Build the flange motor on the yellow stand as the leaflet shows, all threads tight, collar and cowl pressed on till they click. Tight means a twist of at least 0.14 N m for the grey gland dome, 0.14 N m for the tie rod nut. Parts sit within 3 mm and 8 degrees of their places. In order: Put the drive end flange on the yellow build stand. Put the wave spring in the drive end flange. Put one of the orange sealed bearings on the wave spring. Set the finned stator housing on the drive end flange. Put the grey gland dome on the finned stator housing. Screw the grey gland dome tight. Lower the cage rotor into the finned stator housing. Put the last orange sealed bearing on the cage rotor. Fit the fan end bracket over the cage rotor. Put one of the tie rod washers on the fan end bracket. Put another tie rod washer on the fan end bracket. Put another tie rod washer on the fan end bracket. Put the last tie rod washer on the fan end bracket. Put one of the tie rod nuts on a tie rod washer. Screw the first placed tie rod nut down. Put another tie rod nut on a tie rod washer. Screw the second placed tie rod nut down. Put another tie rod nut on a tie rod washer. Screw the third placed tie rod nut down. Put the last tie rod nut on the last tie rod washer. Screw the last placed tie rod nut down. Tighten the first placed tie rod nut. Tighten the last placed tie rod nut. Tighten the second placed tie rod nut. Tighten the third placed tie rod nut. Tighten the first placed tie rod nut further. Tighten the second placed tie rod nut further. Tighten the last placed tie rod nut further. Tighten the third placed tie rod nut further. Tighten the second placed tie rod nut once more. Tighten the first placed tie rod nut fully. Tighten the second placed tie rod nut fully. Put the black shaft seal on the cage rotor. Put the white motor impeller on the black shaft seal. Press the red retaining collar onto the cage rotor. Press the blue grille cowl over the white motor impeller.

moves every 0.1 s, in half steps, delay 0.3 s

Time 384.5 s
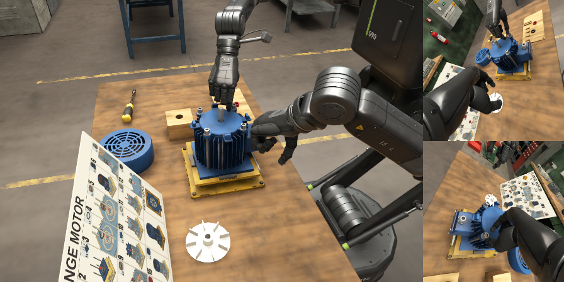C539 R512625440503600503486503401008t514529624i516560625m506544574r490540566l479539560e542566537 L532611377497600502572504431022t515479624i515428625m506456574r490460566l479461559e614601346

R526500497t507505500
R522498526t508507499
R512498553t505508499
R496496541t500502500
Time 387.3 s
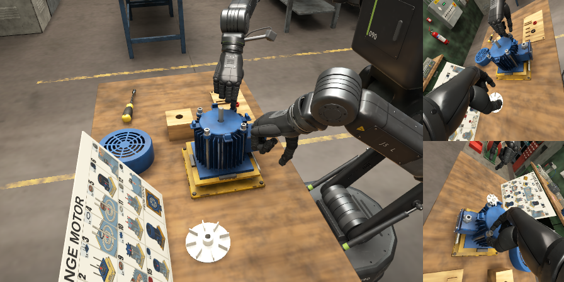C539 R515624443503600502486503401008t515530624i516564626m506544574r490540566l479539560e543565541 L532611376497600502572504431022t515479624i515428625m506456574r490460566l479461559e614600346

R518498515
R509500527
R494500522e503498512
R484500509
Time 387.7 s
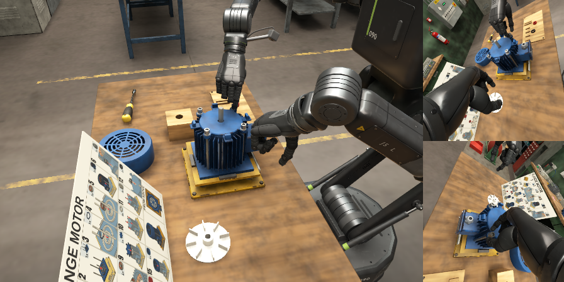C539 R517624443503600502486503401008t515530624i515564626m506544574r490540566l479539560e543565541 L532611376497600502572504431022t515479624i515428625m506456574r490460566l479461559e614600346

R477500504i501495499
R474500508
R474502515i500493498
R479502508
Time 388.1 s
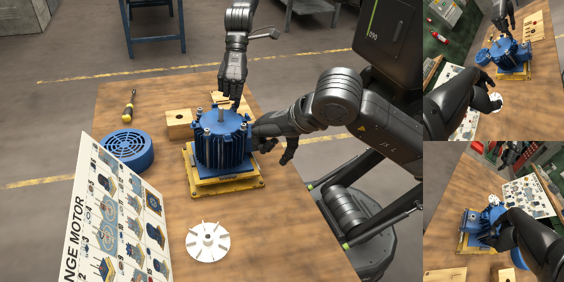C539 R517624445503600502487502401010t515530624i515567626m506544574r490540566l479539560e543564544 L532611376497600502572504431022t515479624i515428625m506456574r490460566l479461559e614601346

R483500475i500491498
R492496447i500494498
R505496460i499500500
R516498491i500503501
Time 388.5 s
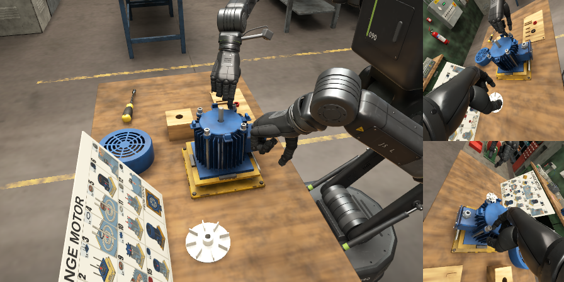C539 R512625446503600502486503401008t515530624i515563625m506544574r490540566l479539560e543566541 L531611377497600502572504431022t515479624i515428625m506456574r490460566l479461559e614601346

R522498506i499504501
R524498502t504501500e501492506
R527498494e500488496
R529498497t509501501
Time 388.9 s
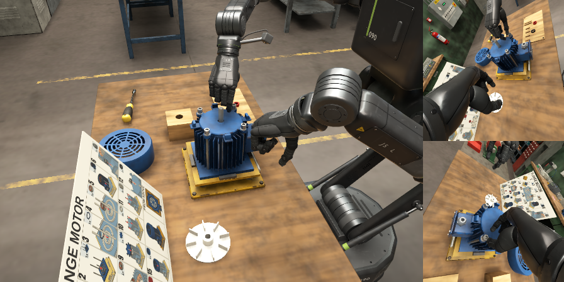C539 R512625439503600503486503401008t511530624i516562625m506544574r490540566l479539560e542566537 L532611376497600503572504431022t515479624i515428625m506456574r490460566l479461559e614601346

R529498527t511505500
R520498551t511509499
R500498539t502504499
R485498513t498500500
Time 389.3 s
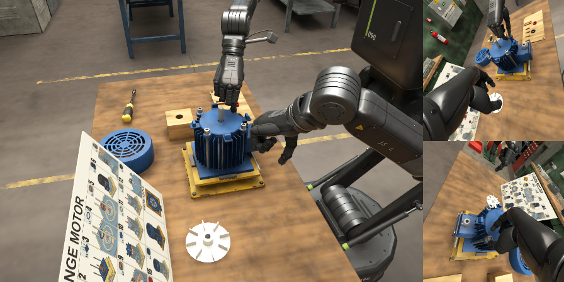C539 R517625440503600502486503401013t513525625i515563625m506544574r490540566l479539560e542564539 L532611377497600502572504431022t515479624i515428625m506456574r490460566l479461559e614601346

R476500502t496499500
R473498509
R471500517i499498500
R475504512
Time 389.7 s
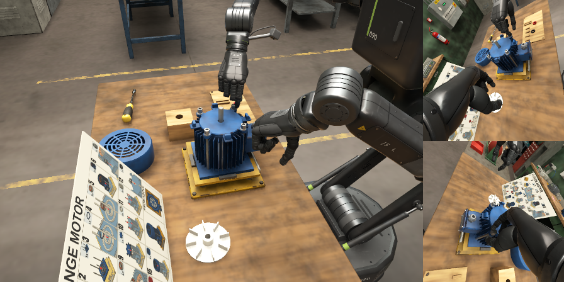C539 R518624445503600502486502401007t518532624i516564625m506544574r490540566l479539560e543564543 L532611376497600502572504431022t515479624i515428625m506456574r490460566l479461559e614601346

R481504479i500494499
R492498449e489498444
R508496461i500499500e493492465
R519496489i500501500
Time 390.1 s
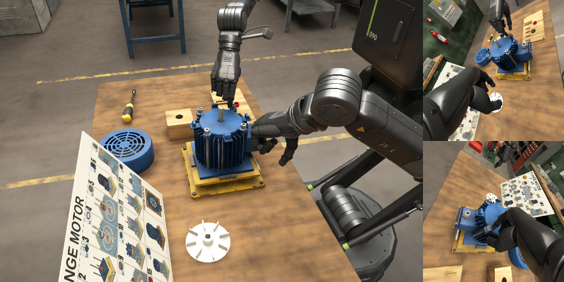C539 R512625446503600502486503401008t515531624i515564626m506544574r490540566l479539560e543566541 L531611377497600502572504431022t515479624i515428625m506456574r490460566l479461559e614601346

R524498502
R523498500
R523498491t506502500
R523498496t508504500
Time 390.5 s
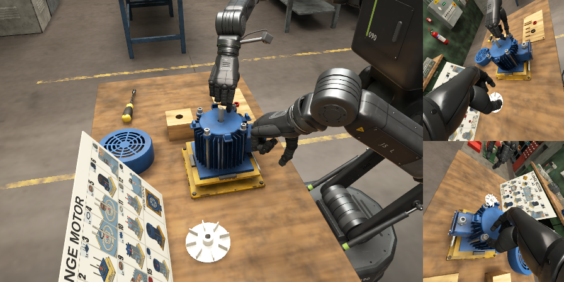C539 R513625440503600503486503401009t511529624i515563625m506544574r490540566l479539560e542565537 L532611376497600503572504431022t515479624i515428625m506456574r490460566l479461559e614601346

R527498526
R519496549t510510499
R501498538t502504499
R487498514t498500500
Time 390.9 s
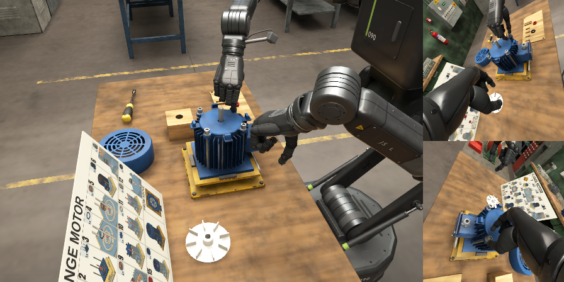C539 R516625440503600503486503401013t513525625i515563625m506544574r490540566l479539560e542564539 L532611377497600502572504431022t515479624i515428625m506456574r490460566l479461559e614601346

R479502503
R473502506t497498500i499499500
R471502517e500498500
R471504514
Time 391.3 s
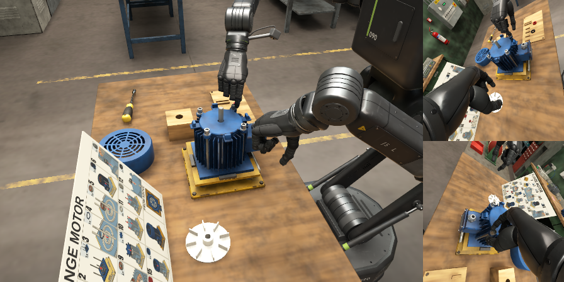C539 R517624445503600502487502401007t517532624i516563625m506544574r490540566l479539560e543565543 L532611376497600502572504431022t515479624i515428625m506456574r490460566l479461559e614601346

R479506480i499498500
R490500450
R505494460i500499500
R517494490
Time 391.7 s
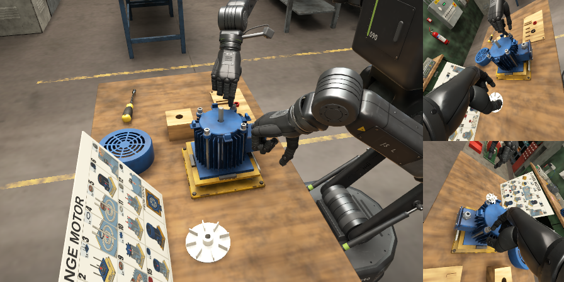C539 R513624446503600502486502401009t515530624i515564626m506544574r490540566l479539560e543565543 L532611376497600502572504431022t515479624i515428625m506456574r490460566l479461559e614601346

R522496501
R523498500
R524500493t505502501
R524502493t508502501
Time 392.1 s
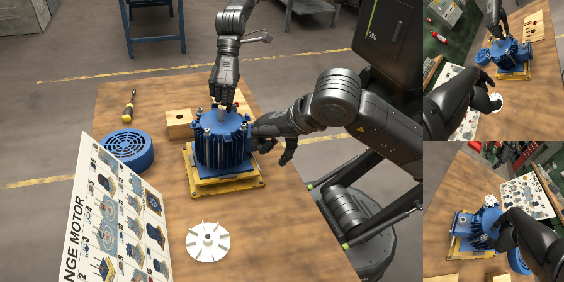C539 R513624440503600503486503401009t512529624i515563626m506544574r490540566l479539560e542565537 L532611376497600503572504431022t515479624i515428625m506456574r490460566l479461559e614601346

R519506510t509502501
R511510526t509503500
R494510526t507502500e503504517
R484502516t499500500e501500506
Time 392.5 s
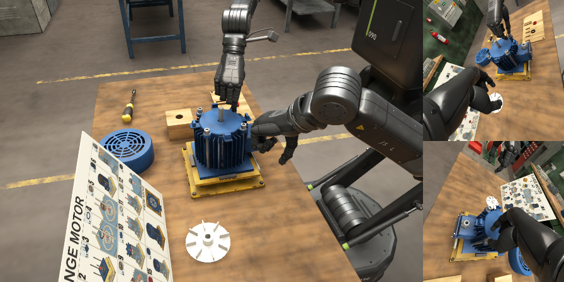C539 R516623439502600502486503401010t511528625i515563626m506544574r490540566l479539560e542564538 L532611377497600502572504431022t515479624i515428625m506456574r490460566l479461559e614601346

R488498507t497500500
Rt496499500
hold
hold
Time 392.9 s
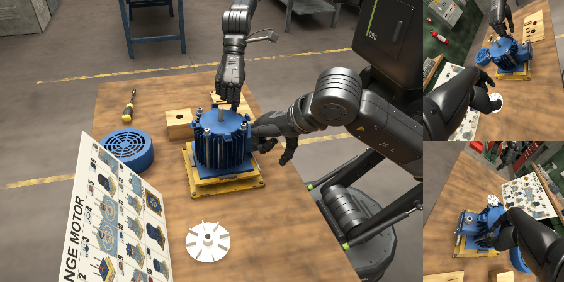C539 R515625442503600502486503401007t518531625i515563626m506544574r490540566l479539560e543564540 L532611376497600502572504431022t515479624i515428625m506456574r490460566l479461559e614601346

hold
R500478504
R497454502500502500500
R486430487500508500500
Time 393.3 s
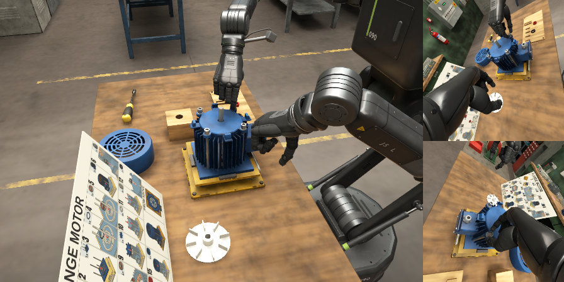C539 R515625442503600502486503401008t515530625i515563626m506544574r490540566l479539560e543564540 L532611376497600502572504431022t515479624i515428625m506456574r490460566l479461559e614601346

R475424468500514500500
R461440444500524500500e495464436
R452466428500530500500e496472417
R453490426500530500500e498484409
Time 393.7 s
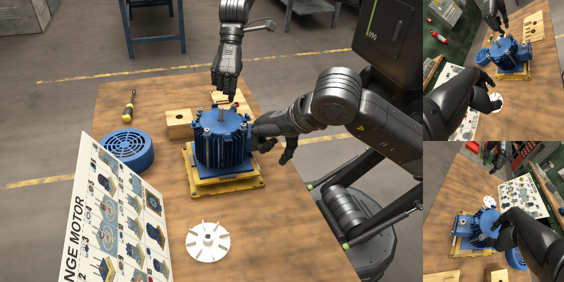C539 R512615441503600502482503402008t515530625i515563626m506544574r490540566l479539560e543561539 L532611377497600502572504431022t515479624i515428625m506456574r490460566l479461559e614601346

R456506435498526501500
R459514441499526503500
R464528445501524502500
R472534451499520503500
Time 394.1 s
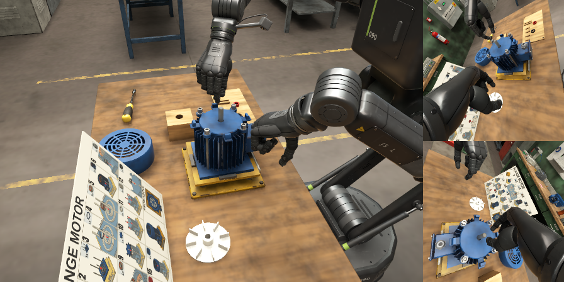C539 R502609424504600501462503408008t515530625i515563626m506544574r490540566l479539560e542555520 L532611376497600502572504431022t515479624i515428625m506456574r490460566l479461559e614600346

R482542464498514501500
R491542480499508503500
R496534493
R500518500
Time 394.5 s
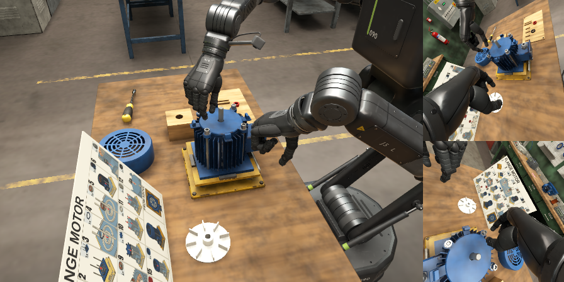C539 R496616414504600501449503414008t515530625i515563626m506544574r490540566l479539560e543560506 L532611376497600502572504431022t515479624i515428625m506456574r490460566l479461559e614600346

hold
hold
hold
hold
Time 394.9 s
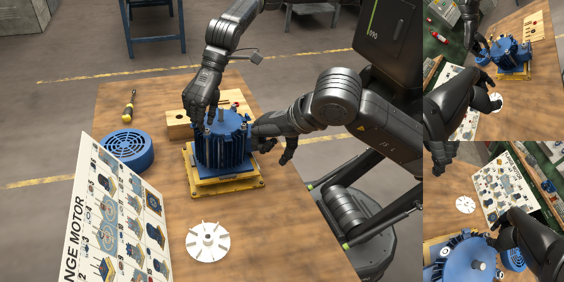C539 R495621413503600501448503415008t515530625i515563626m506544574r490540566l479539560e544562504 L532611376497600502572504431022t515479624i515428625m506456574r490460566l479461559e614600346

hold
R502498503
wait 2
R510512497
R518524492
R525522504e498496508
R524506521
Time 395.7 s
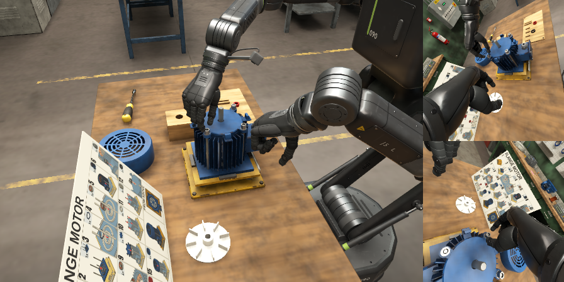C539 R495622413503600501448502415008t515530625i515563626m506544574r490540566l479539560e544563504 L532611376497600502572504431022t515479624i515428625m506456574r490460566l479461559e614600346

R507498524
R491496512499500498500
R481500511
R478498517
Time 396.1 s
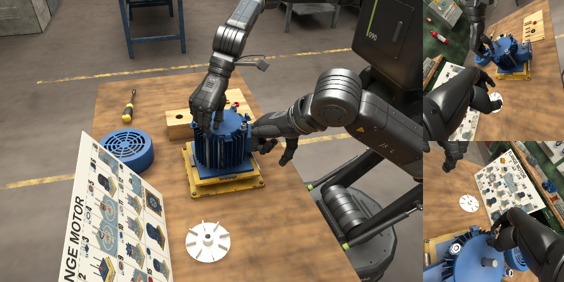C539 R499625414503600501448502414009t515530625i515565626m506544574r490540566l479539560e543562506 L532611376497600503572504431022t515479624i515428625m506456574r490460566l479461559e614601346

R477498525
R479500524i500495499
R474500492i500493498
R472498459
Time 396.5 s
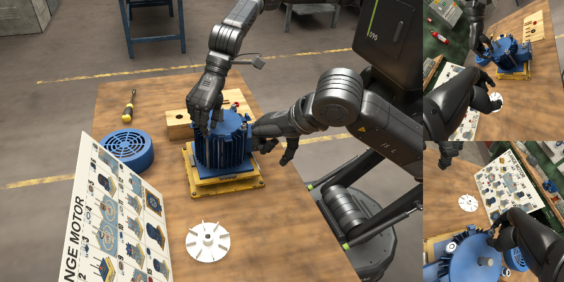C539 R496625416504600501449502414010t515530625i515568626m506544574r490540566l479539560e543563507 L532611376497600503572504431022t515479624i515428625m506456574r490460566l479461559e614601346

R490500459i500501500
R511500482e505516488
R521498497e497510506
R522496494e500508500
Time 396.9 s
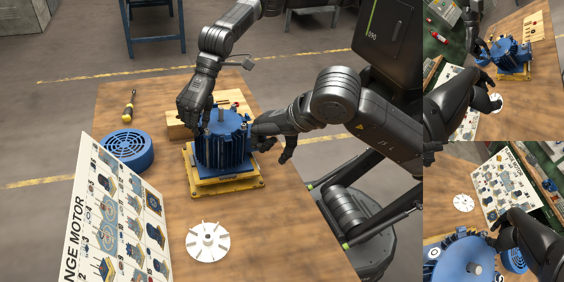C539 R491626411504600501448503415008t514530625i515561625m506544574r490540566l479539560e545567499 L532611376497600502572504431022t515479624i515428625m506456574r490460566l479461559e614601346

R521494484t506501500e505506488
R522496483e504508491
R534496511t508504499
R540494542t509508499
